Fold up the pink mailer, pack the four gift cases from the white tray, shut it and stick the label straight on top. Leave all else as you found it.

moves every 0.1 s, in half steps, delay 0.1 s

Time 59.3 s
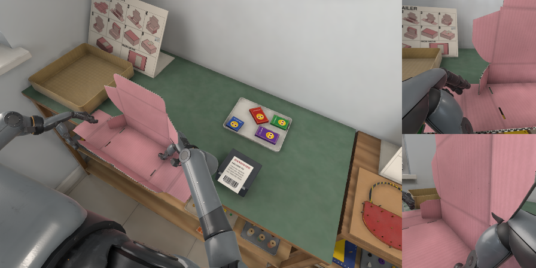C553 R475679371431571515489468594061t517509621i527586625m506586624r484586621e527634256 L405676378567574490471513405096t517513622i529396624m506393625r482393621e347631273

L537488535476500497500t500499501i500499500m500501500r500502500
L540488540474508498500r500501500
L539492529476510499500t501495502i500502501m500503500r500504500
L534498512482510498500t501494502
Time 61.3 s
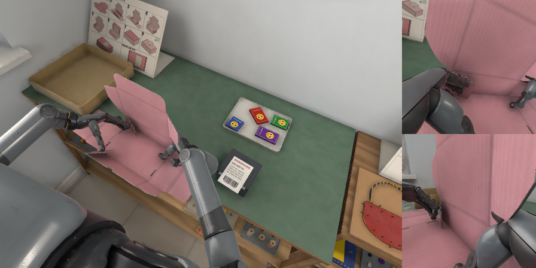C553 R475679371431571515488468594061t517509621i527586625m506586624r484586621e527634256 L434673375571557458453493412096t518521619i529391622m506393625r482393621e354638291

Lt500497502i500498500m500501500
L484502515t499488505i499507503m500505500r500505500
R501524496 L462502533502502498500t500488505i499509503m500506500
R501524496498498498500 L445500545505504497500t499485504i499513503m500510500r501510500
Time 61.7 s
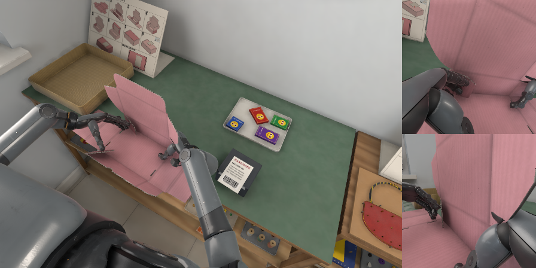C553 R475679371431571515489468594061t517509621i527586625m506586624r484586621e527634256 L433673376571557458453493412096t517518620i529391622m506394625r482394621e353638292

L435500551505504497500t500489502i499511501m500510500r501510500
L435500551509504498500t500489500i499508499m500512500r501511500
R501524496498500498500 L441500546513504499500t500492500m500505500r500504500
L452496532527502498500t500497500i500500499m500504500r500504500
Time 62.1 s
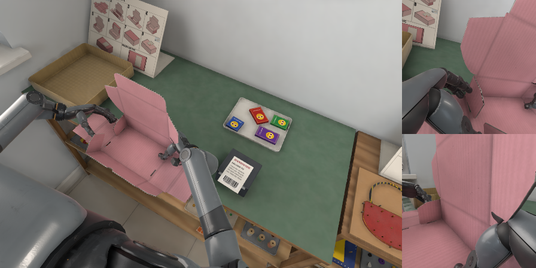C553 R475679371431570514489469595061t517508621i527586625m506586624r484586621e527634257 L418672387571558459450500414074t517499624i528409625m506409625r483408621e350635300

L464494517546500496500m500501500
R501524494500498498500 L464494498552504489500m500500499r500502500
L454496486550508478500t500501500m500498500r500499500
R501524496498498498500 L444508475544510469500t500502500i500499500m500497500r500496500
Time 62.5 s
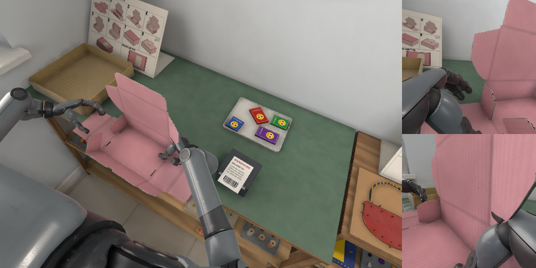C553 R475679371430570514489470595061t517508621i527586625m506586624r484586621e527634257 L408671390574564477448532420073t517498624i528408625m506410624r484410621e351637294

L440520466538508459500
R501524496498500498500 L446528468538504457500t500503500i500497500m500496500r500496500
L459534475545500463500i500498500m500498500
R501524494498498500500 L472538486548506470500t500503500i500497500m500496500r500497500
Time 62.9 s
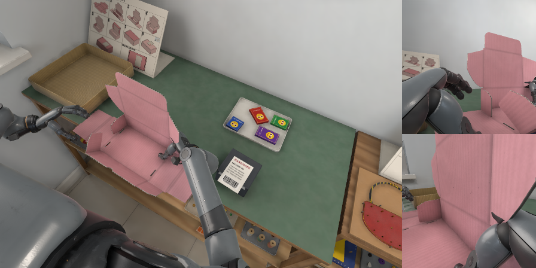C553 R475680371430570513489471595061t517508621i527586625m506586624r484586621e527634257 L397674384587548490458564436077t517500624i528407625m506407625r483407621e356639293

L484540499549514474500m500498500
R501524496 L493528505537514481500
Rt488489498 L499512504516508493500
R501524494i500498500
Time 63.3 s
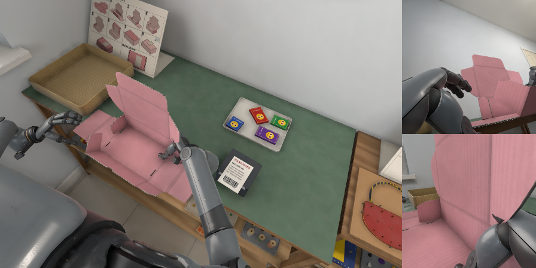C553 R475680371429570512489472595062t517508620i527586625m506586624r484586621e527634257 L393680382595531499471589465083t517503624i528404625m506404625r483404621e361639309

hold
hold
hold
L513500517
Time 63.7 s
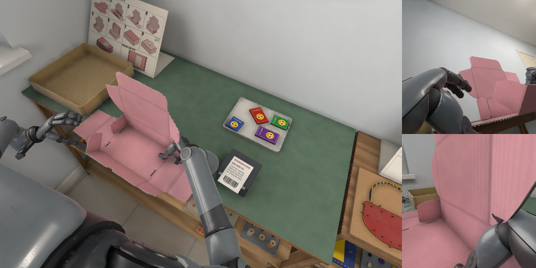C553 R475680371429570512489472595061t517508620i527586625m506586624r484586621e527634258 L393680382595531498470589467083t517503624i528404625m506404625r483404621e361639310

L524498532
L529498537500500500500
L523496534
Rt488489498 L512470527496498501500
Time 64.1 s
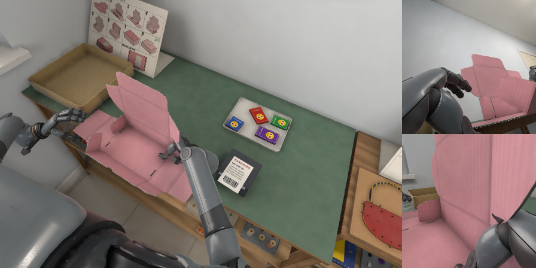C553 R475680371429570512489472595062t517508620i527586625m506586624r484586621e527634258 L397680388595531498470589467083t517503624i528404625m506404625r483404621e363638316

Ri500499500 L502440517490498500500
L502428509480498500500
L507428508471496502500
L515434505467496501500t500499499
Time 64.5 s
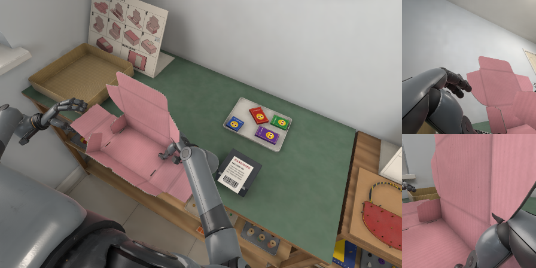C553 R475680371429570512489472595062t517508620i527586625m506586624r484586621e527634258 L398667391595531495470585456084t517504624i528404625m506404625r483404621e361640305

Ri500499501 L524440501465494501500e483502447
L537446492467492499500
L547450480473490494500t501498500
Ri500498500 L554464467483484484500t501498501e519504424
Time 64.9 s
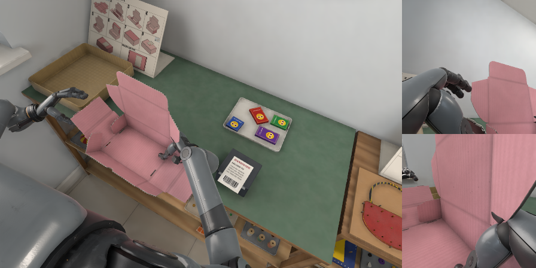C553 R475680371429570512489473596062t517508620i527586625m506586624r484586621e527634258 L403655390595531492471572437084t516504623i528404625m506404625r483404621e359640296

L556482459493478478500t501498501e520500420
L545514465498480479500e513498441
L533542472499486485500t501500500i500499500m500499500r500499500e504498470
L521564478e497498495
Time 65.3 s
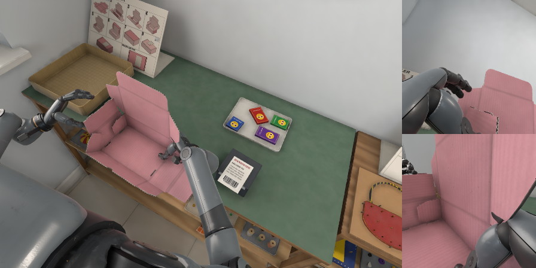C553 R475680371429570512489472595062t517508620i527586625m506586624r484586621e527634258 L414651383598518503489570429081t517502624i528404625m506404625r483404621e362640281

L511568478502504502500t500504500i500498500m500497500r500497500e495500511
Rt489489498i500498499 L499550465503518513500t500506500i500498500m500497500
L493530449506528520500i500499500m500498500
Rt489490499 L479520444506530520500t501509498i500497500m500496500r500496500
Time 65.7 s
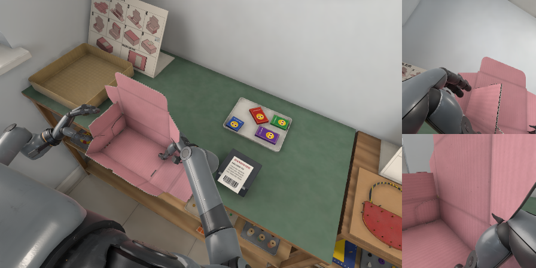C553 R475680371429570512489473596062t517507620i527585625m506586624r484586621e527634258 L416663377598519500486571430085t516502624i528401625m506401625r483401621e360639281

Ri500501500 L472514451506528520500m500497500
L479508473503518513500t500502500i500498500
L493504494
hold
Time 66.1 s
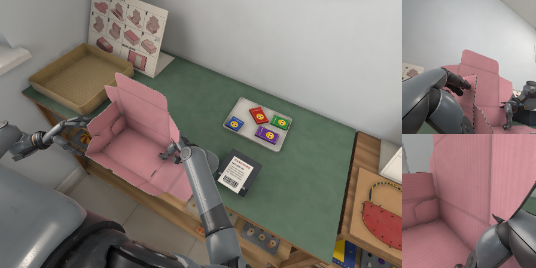C553 R475680371429570511489473596062t517508620i527585624m506586624r484586621e527634258 L412667366593532483465570438096t517511623i529397624m506398625r482398621e353636280

hold
Li500502500
Li500502501
hold
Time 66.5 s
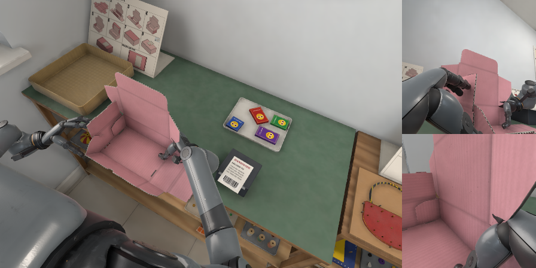C553 R475680371429570511489473596062t517508620i527586624m506586624r484586621e527634258 L411667366593532483465570438095t517509623i529397625m506398625r482397621e352636281

L504500501
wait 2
Li500501500
hold
L504502499497494495500
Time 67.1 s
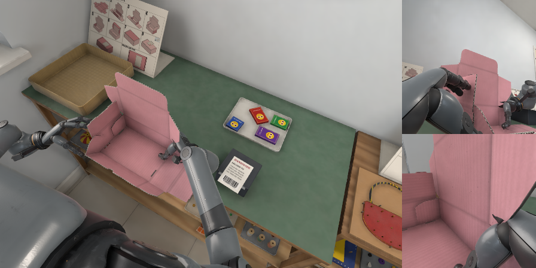C553 R475680371429570511489473596062t517508620i527586624m506586624r484586621e527634258 L412667366593532483465570438095t517509623i529398625m506398625r482397621e352636280

Rt488489498 L510504494493484486500
L516502493492478482500t500499500i500501500r500503500
L523496497496476481500t500492502i500505501m500502500e528504465
L526492504505482485500t500483503i499509502m500505500r501506500e520504482
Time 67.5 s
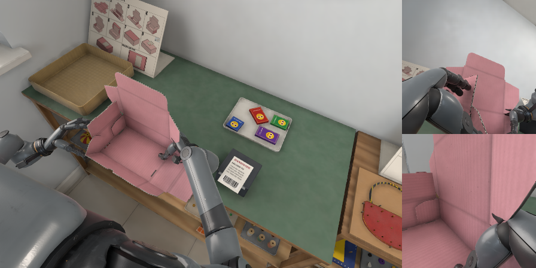C553 R475680371429570511489473596062t517507620i527586624m506586624r484586621e527634258 L414667365598521493480570431094t517509623i528400625m506398625r483399621e357637275

L526490512518492494500t500488503i500506502m500504501
L525488518527502500500i500503500m500502500r500504500
L523490517529506506500t500501500i500499499r500503500
L520496511528510514500t500502500
